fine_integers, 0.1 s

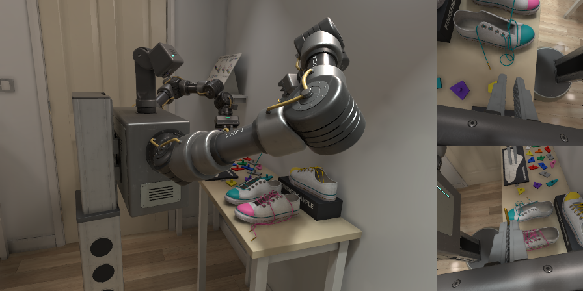R 402 -242 425, 4 77 -63, 100 -6 0, 2. L 467 179 215, -12 -58 -81, -98 20 0, 12. Base. Camera -154 -898 507, 45 86 -25, 89 -46 4
40244,-24200,42508,-17494,-16506,-8296,249,46746,17862,21493,16447,-20182,5372,1240,0,0,0

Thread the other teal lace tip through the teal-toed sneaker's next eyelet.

39570,-28354,48415,-16165,-15379,-9513,50,46766,17873,21478,16449,-20185,5368,1240,-9,0,0
